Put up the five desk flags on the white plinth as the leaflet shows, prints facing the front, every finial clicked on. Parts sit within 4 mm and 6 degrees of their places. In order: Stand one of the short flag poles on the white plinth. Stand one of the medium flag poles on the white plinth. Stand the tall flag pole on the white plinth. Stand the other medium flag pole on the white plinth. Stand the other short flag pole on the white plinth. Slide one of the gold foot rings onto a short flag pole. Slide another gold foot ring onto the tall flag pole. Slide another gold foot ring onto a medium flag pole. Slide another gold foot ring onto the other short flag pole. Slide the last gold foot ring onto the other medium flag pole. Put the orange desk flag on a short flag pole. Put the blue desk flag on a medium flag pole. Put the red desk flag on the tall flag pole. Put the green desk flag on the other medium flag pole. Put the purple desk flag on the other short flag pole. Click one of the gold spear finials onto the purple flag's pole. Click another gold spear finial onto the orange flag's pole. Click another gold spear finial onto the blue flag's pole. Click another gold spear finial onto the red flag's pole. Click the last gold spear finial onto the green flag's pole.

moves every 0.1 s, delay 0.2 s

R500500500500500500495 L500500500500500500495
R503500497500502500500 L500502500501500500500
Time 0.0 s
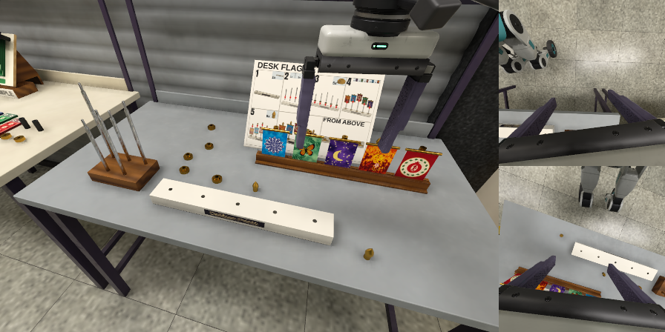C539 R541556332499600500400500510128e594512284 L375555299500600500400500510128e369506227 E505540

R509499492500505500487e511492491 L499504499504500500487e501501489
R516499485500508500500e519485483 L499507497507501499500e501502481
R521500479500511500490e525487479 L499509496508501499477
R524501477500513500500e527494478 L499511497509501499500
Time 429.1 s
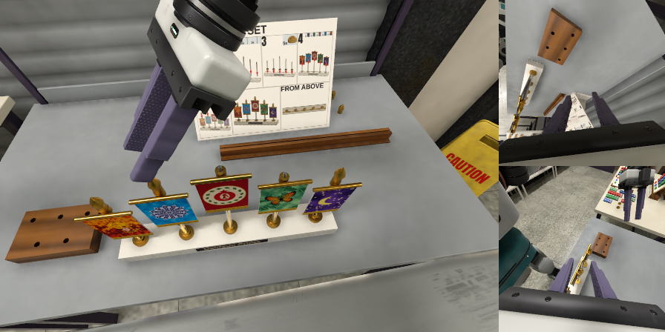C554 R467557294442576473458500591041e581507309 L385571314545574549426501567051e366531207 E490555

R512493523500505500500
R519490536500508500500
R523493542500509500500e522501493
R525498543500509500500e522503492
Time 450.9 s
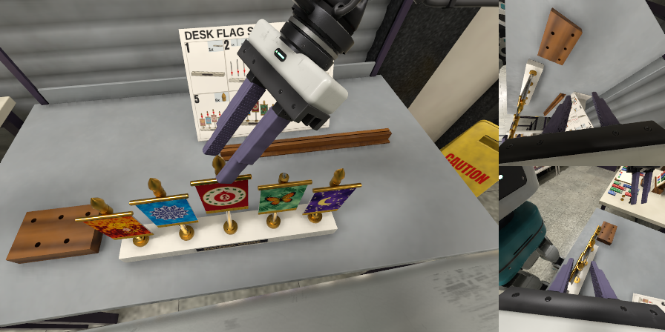C554 R490565298442576472456499590041e603513301 L385572314545574549426501567051e366531207 E490555

R499476501
R499466500
R500465499
R501479499
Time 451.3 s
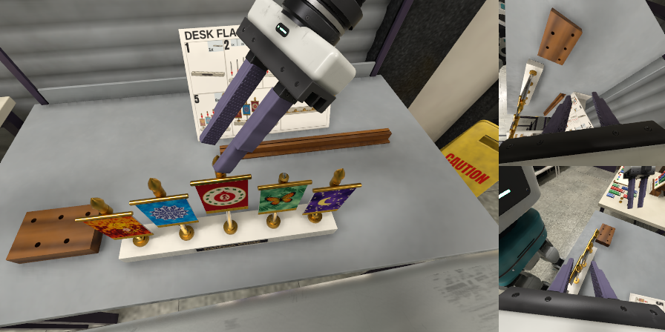C554 R490557298442576472457499590041e602511301 L385572314545574549426501567051e366531207 E490555

R500494500
hold
hold
hold
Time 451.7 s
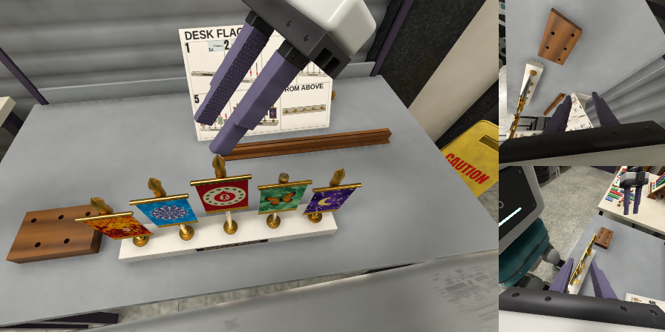C554 R490550298442577473457499590041e602508300 L385572314545574549426501567051e366531207 E490555

R512498517500507501500
R524495535499513501500e524504485
R530497541499515501500e525505483
R530500540500515501500e523508484
R532502538500515501500e523509483
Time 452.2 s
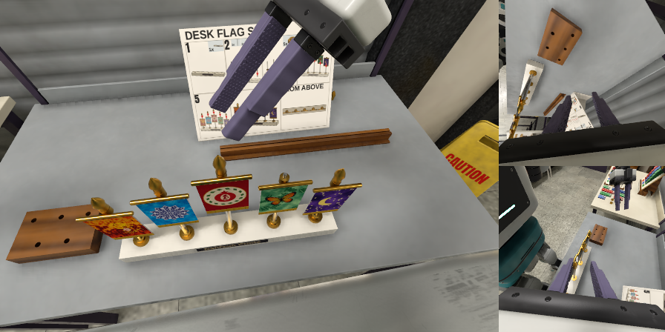C554 R495549306438576478466499594041e607509297 L385572314545574549426501567051e366531207 E490555

R534503538500515501500e521509482
R535504538500516501500
R534506538500516501500
R536508536500516501500
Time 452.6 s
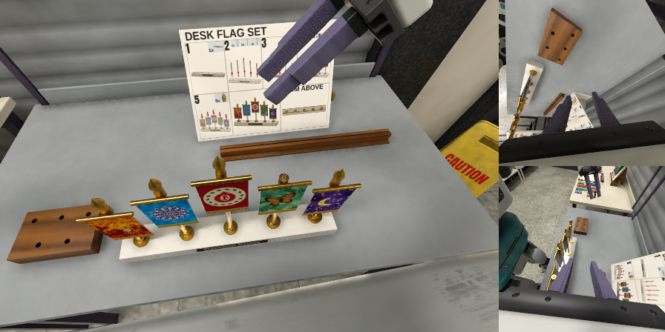C554 R510549323433574493488500599041e617513289 L385572314545574549426501567051e366531207 E490555

R539510533501516501500
R539512531501516501500
R539515530501517501500
R539517530501517501500
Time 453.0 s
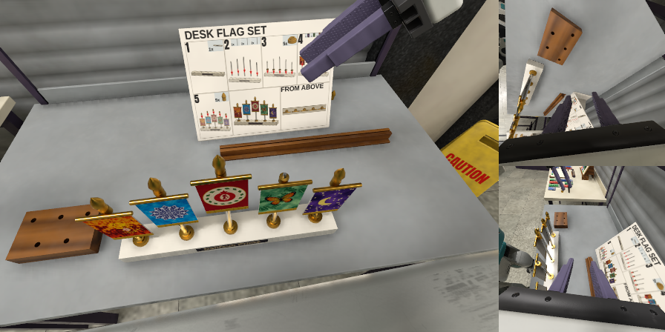C554 R526552339432573510513499599041e625518281 L385572314545574549426501567051e366531207 E490555

R540517530501516501500e510507484
R541516530501516501500
R542515530501517501500
R542515530501517501500
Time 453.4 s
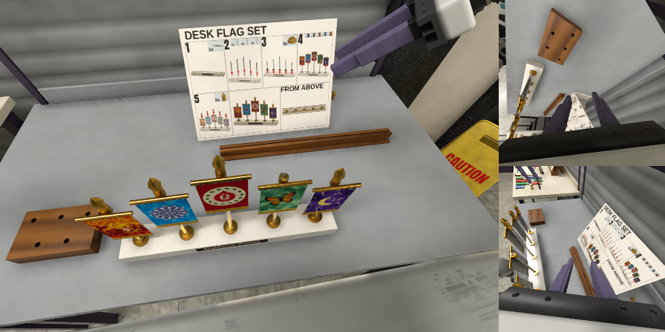C554 R544560352435571527538499593041e630523273 L385572314545574549426501567051e366531207 E490555

R541514531501516501500
R539515531501516501500
R536516533501516501500
R531518536501515501500
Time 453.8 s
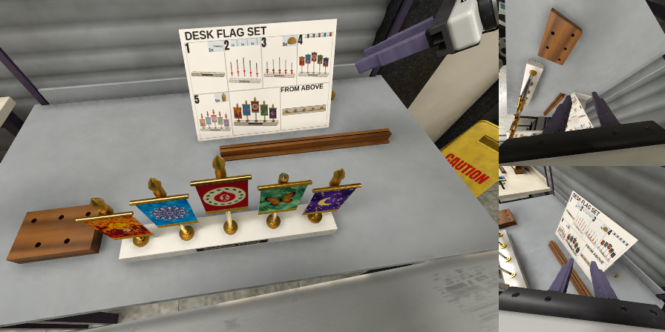C554 R563566366443569543560499580041e633527269 L385572314545574549426501567051e366531207 E490555

R524520539501513501500
R513522541501510501500e487496525
R504523542501508500500
R499522543501507500500
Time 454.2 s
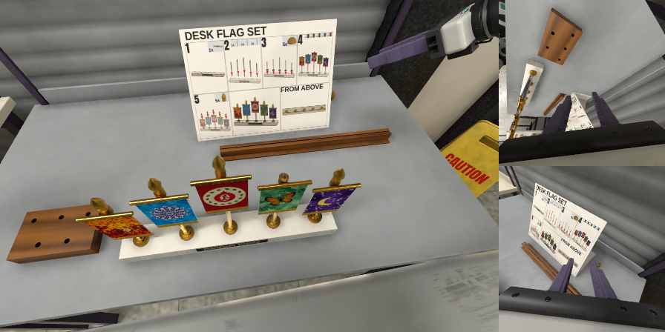C554 R577575381452568556576500565041e631528272 L385572314545574549426501567051e366531207 E490555

R496523544500506500500
R494523544501505500500
R492523543501504500500
R493522539501504500500
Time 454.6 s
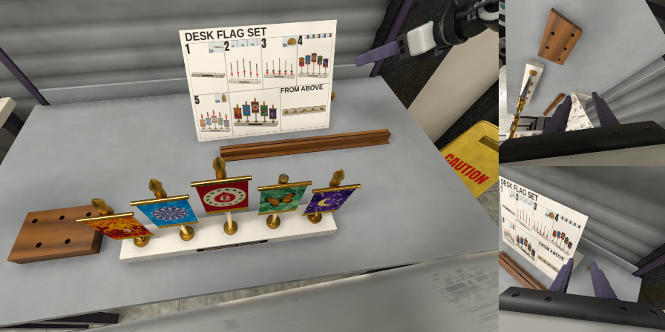C554 R578585400458568560582501557041e622529287 L385573314545574549426501567051e366531207 E490555

R495519534501504500500
R496515524
R497510515501502500500
R498505508
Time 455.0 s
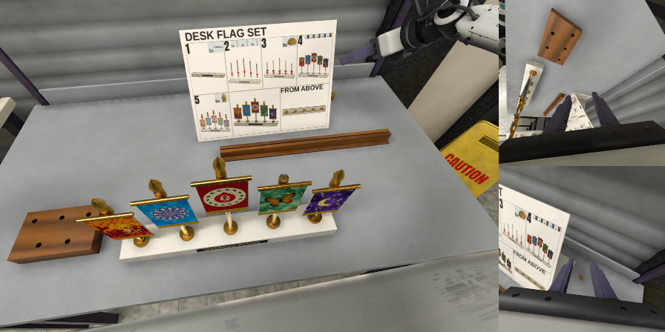C554 R576595417461567563585501552041e607536301 L385573314545574549426501567051e366531207 E490555

hold
hold
hold
hold
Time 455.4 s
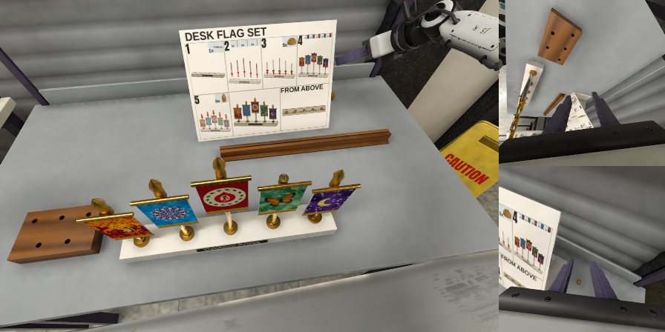C554 R575598422462566564586500550041e601539305 L385573314545574549426501567051e366531207 E490555

hold
Re500498501 Le500503500
hold
L500501500
R500501500
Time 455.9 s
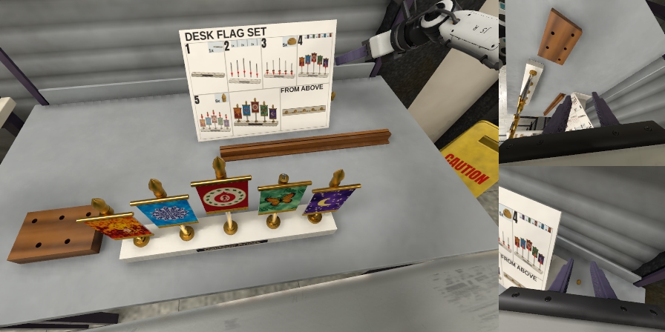C554 R575598422462566564586500550041e601538305 L385572314545574549426501567051e366531207 E490555

hold
R500502500 L500501500
R500502500 L500502500
R499502500e500503500 L500502500e500504500
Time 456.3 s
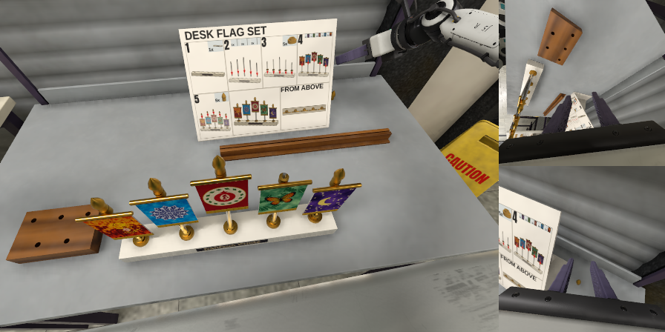C554 R575597422462566565586500550041e601538305 L385572314545574549426501567051e366531207 E490555

R499502500e501503499 L500502500
R500502500e501503499 L500502500
R501502500 L500502500
R501503500 L500502500
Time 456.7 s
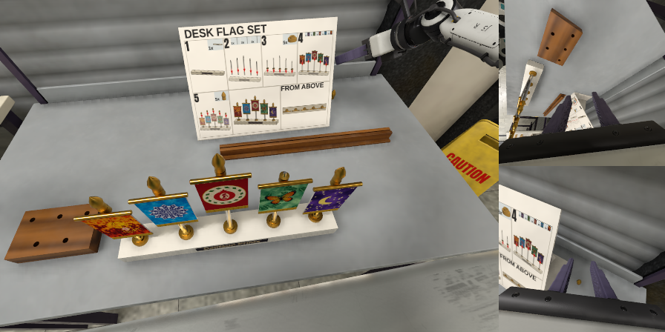C554 R575597422462566564586500550041e601538305 L385572314545574549426501567051e366531207 E490555

R500503500 L500503500
R499503500e500503500 L500504500e500504500
R499503500e500504500 L500504500e500505500
R500503500e500504500 L500503500e500504500
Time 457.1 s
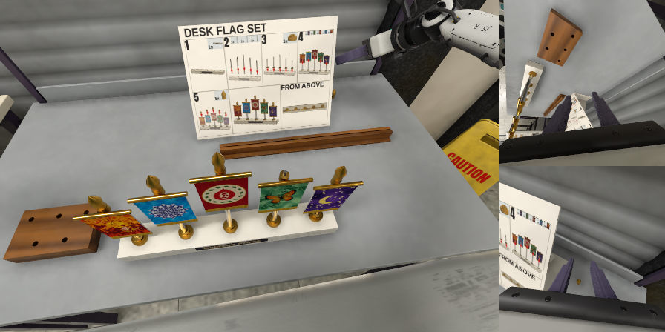C554 R575598422462566565586500550041e601538305 L385572314545574549426501567051e366531207 E490555

R500503500e500504500 L500503500e500503500
R501504500e500504500 L500504500e500504500
R500505500e500504500 L500504500e500504500
R500504500e500504500 L500504500e500504500
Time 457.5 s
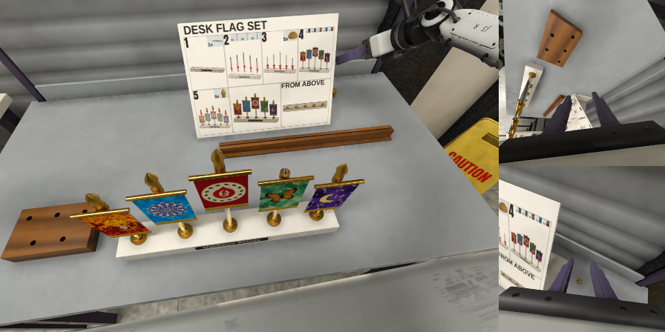C554 R575597422462566565586500550041e601538305 L385572314545574549426501567051e366531207 E490555

R500504500e500504500 L500504500e500505500
R500504500e500504500 L500504500e500505500
R500504500e500505500 L500505500e500505500
R500505500e500505500 L500505500e500505500
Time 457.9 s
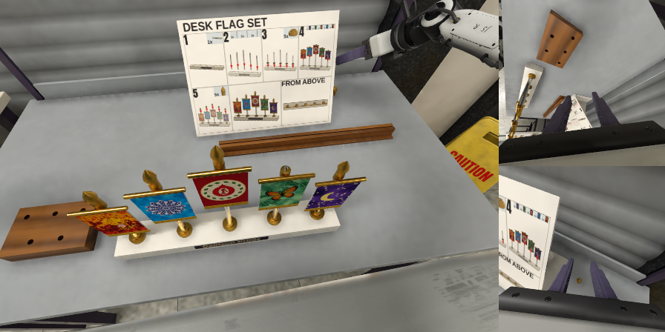C554 R575598422462566564586500550041e601538305 L385572314545574549426501567051e366531207 E490555

R500506500e500505500 L500505500e500505500
R500505500e500505500 L500505500e500505500
R500504500e500505500 L500505500e500505500
R500505500e500505500 L500505500e500505500
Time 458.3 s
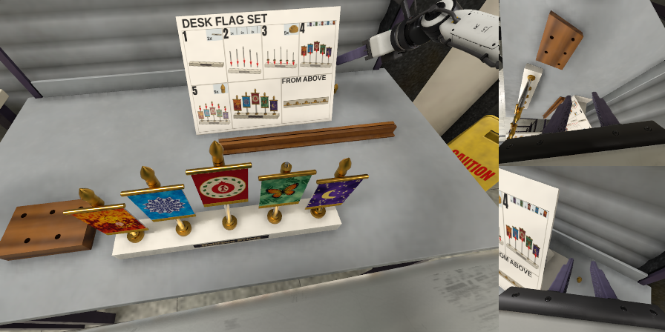C554 R575598422462566565586500550041e601538305 L385572314545574549426501567051e366531207 E490555

R500505500e500505500 L500505500e500505500
R500505500e500505500 L500505500e500505500
R500505500e500505500 L500505500e500505500
R500506500e500505500 L500505500e500505500
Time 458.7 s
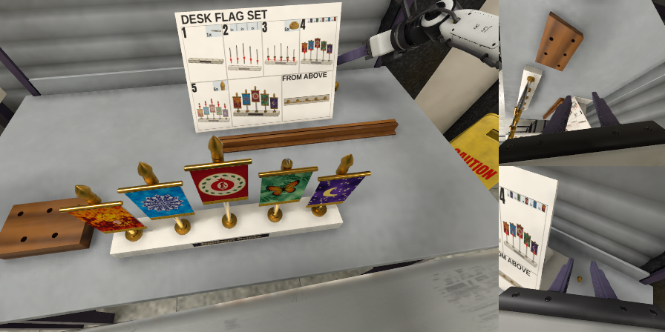C554 R575598422462566565586500550041e601538305 L385572314545574549426501567051e366531207 E490555

R500506500e500506500 L500505500e500505500
R500505500e500506500 L500505500e500506500
R500505500e500505500 L500505500e500506500
R500505500e500505500 L500506500e500505500
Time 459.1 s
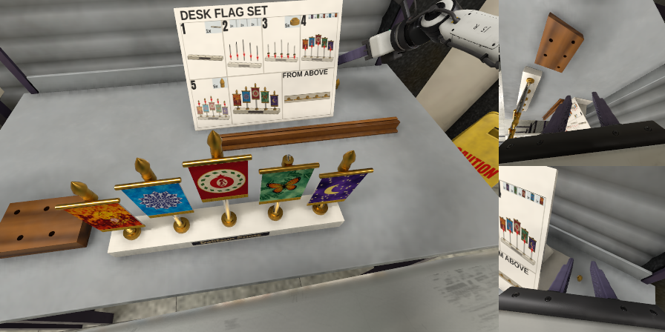C554 R575598422462566565586500550041e601538305 L385572314545574549426501567051e366531207 E490555

R500505500e500505500 L500506500e500505500
R500506500e500505500 L500505500e500505500
R500505500e500505500 L500505500e500505500
R500504500e500505500 L500505500e500505500
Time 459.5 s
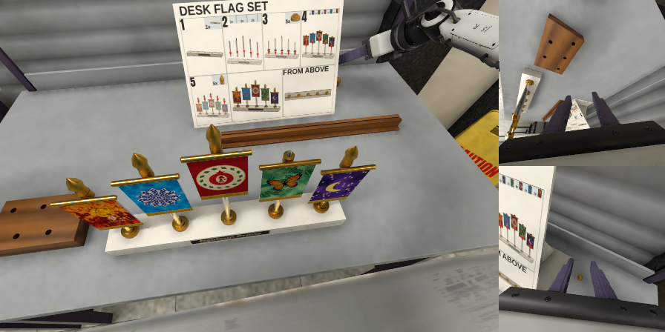C554 R575598422462566564586500550041e601538305 L385573314545574549426501567051e366531207 E490555

R500505500e500505500 L500505500e500505500
R500505500e500505500 L500505500e500505500
R500505500e500505500 L500505500e500505500
R500505500e500505500 L500504500e500505500
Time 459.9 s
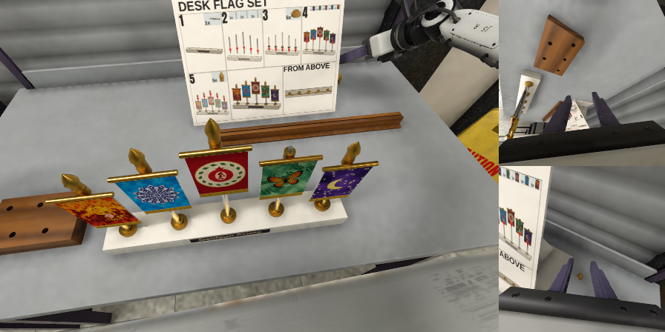C554 R575598422462566564586500550041e601538305 L385572314545574549426501567051e366531207 E490555

R500505500e500505500 L500504500e500505500
R500504500e500504500 L500504500e500504500
R500504500e500504500 L500505500e500504500
R501504500e500504500 L500505500e500504500
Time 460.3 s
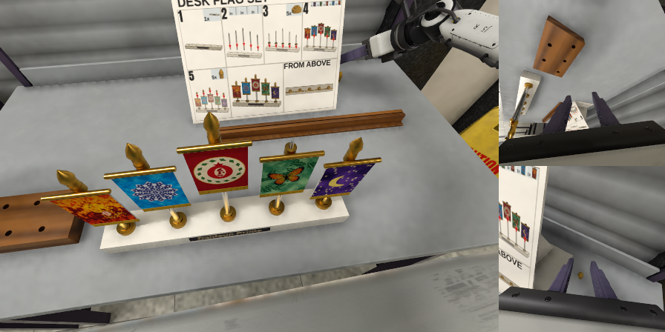C554 R575598422462566565586500550041e601538305 L385572314545574549426501567051e366531207 E490555

R500504500e500504500 L500504500e500504500
R500504500e500504500 L500504500e500504500
R500504500e500504500 L500504500e500504500
R500504500e500504500 L500503500e500503500
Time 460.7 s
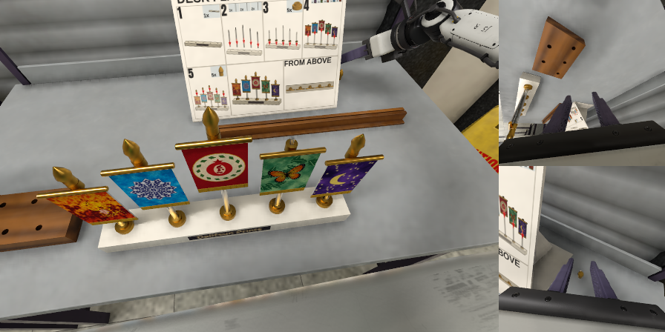C554 R575598422462566564586500550041e601538305 L385572314545574549426501567051e366531207 E490555

R500503500e500503500 L500503500e500503500
R500503500e500503500 L500503500e500503500
R500503500e500503500 L500503500e500503500
R500503500e500503500 L500503500e500503500
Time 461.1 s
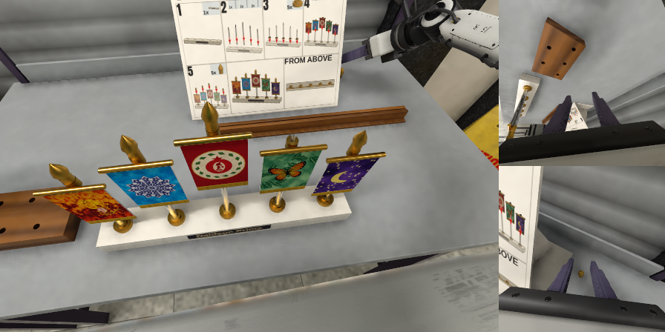C554 R575598422462566564586500550041e601538305 L385572314545574549426501567051e366531207 E490555

R500502500
R500502500e500502500 L500502500e500502500
R500502500 L500502500e500502500
R500502500 L500502500e500502500
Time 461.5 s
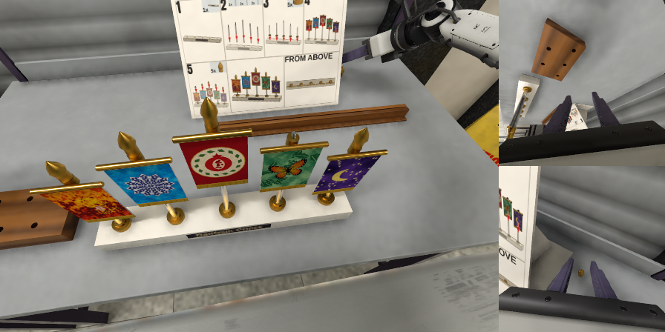C554 R575598422462566564586500550041e601538305 L385572314545574549426501567051e366531207 E490555

R500501500 L500501500
R500501500 L500501500
R500501500 L500501500
Re500501500 Le500502500
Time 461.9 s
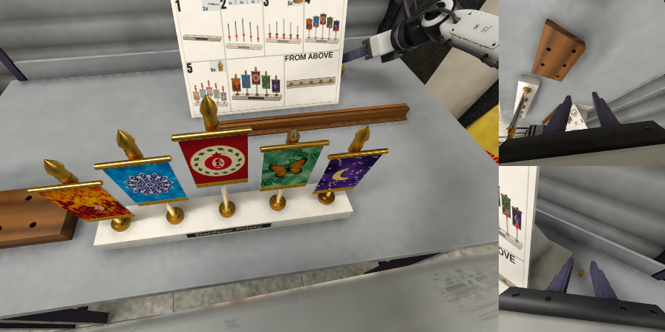C554 R575598422462566565586500550041e601538305 L385572314545574549426501567051e366531207 E490555

L500501500
R500500500
hold
hold
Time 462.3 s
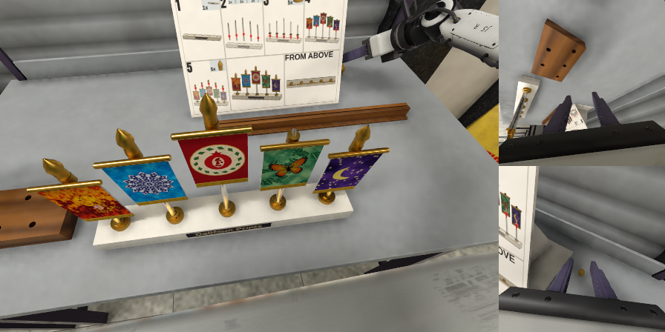C554 R575598422462566564586500550041e601538305 L385572314545574549426501567051e366531207 E490555

R500502500
R500504500
R500505500
R500506500
R500506500
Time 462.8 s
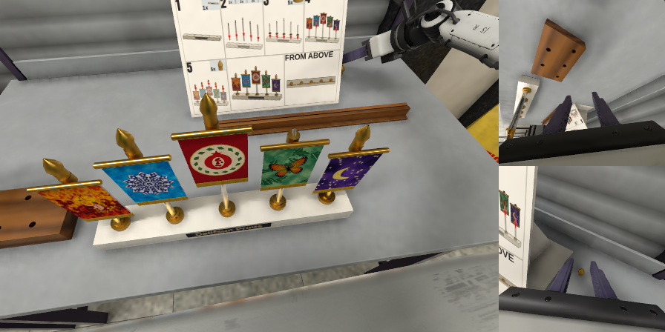C554 R575598422462566564586500550041e601539305 L385572314545574549426501567051e366531207 E490555

R500506500
R501506500
R501506500
R501505500
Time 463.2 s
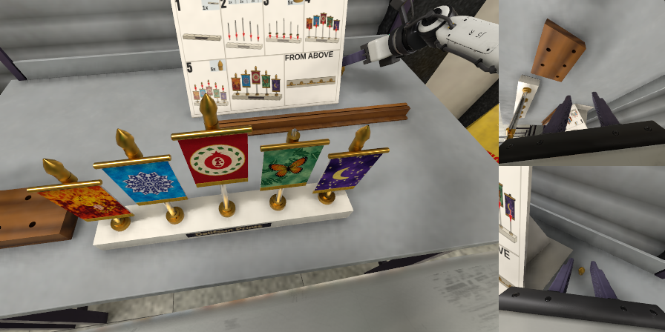C554 R575601422462566565586500550041e600540305 L385572314545574549426501567051e366531207 E490555

R500505500
R500506500
R501506500
R501506500
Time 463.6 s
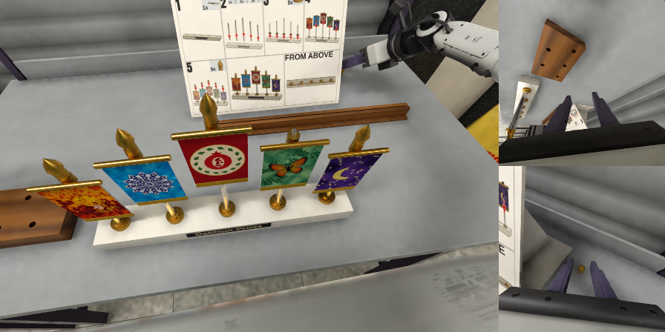C554 R576603422462566565586500550041e600542305 L385572314545574549426501567051e366531207 E490555

R500506500
R499505500
R500505500
R501504500
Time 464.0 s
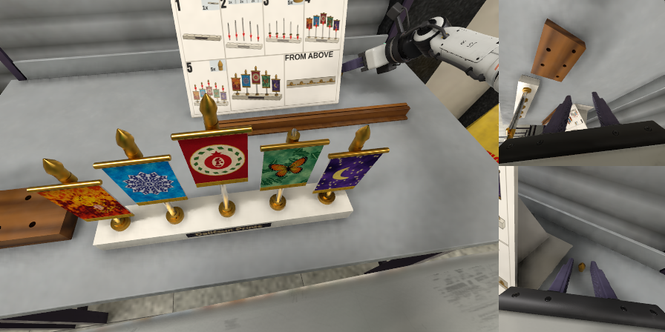C554 R576606422462566564586500550041e599543305 L385572314545574549426501567051e366531207 E490555

R500503500
hold
hold
hold
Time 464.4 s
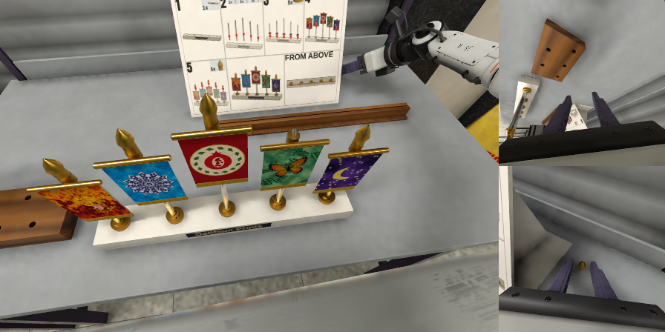C554 R576608422462566564586500550041e598545306 L385572314545574549426501567051e366531207 E490555

R501500500500500499460
hold
R500499501500500500500
hold
hold
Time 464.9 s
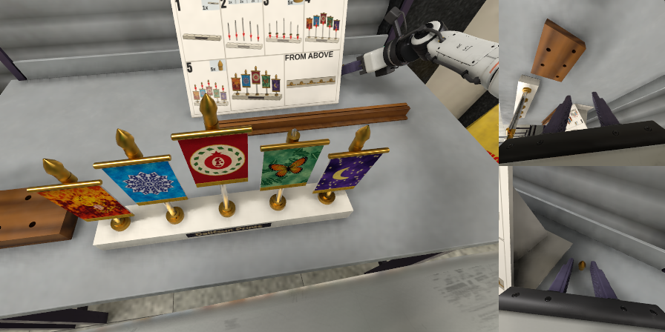C554 R576608422463567564586499550041e598544306 L385572314545574549426501567051e366531207 E490555

hold
hold
hold
R501497498
R502491496
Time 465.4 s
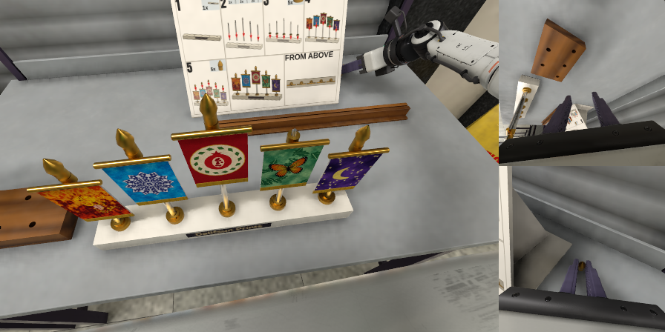C554 R576608422463567564586500550017e598544306 L385572314545574549426501567051e366531207 E490555

R502483495
R502475494
R502477495
R501489497
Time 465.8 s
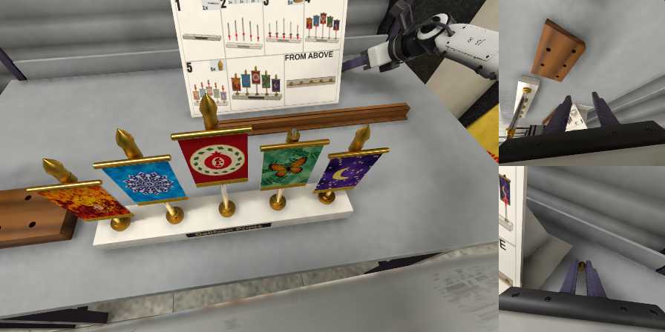C554 R577602420463567565586499550017e602541304 L385572314545574549426501567051e366531207 E490555

hold
hold
R500500500
R503491492
R508476478500499500500
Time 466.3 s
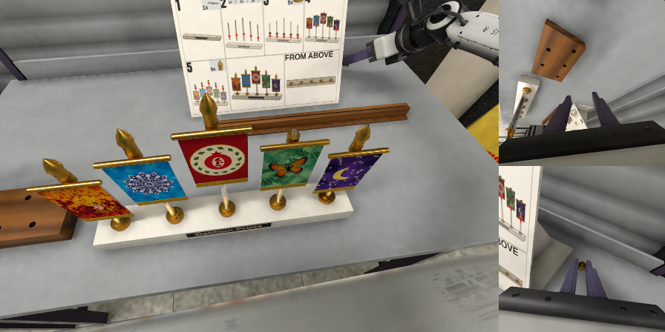C554 R577598419463567564586500550017e605537302 L385572314545574549426501567051e366531207 E490555

R512466466500498500500
R510465462500497501500
R505467462499495501500
R500470463499492500500
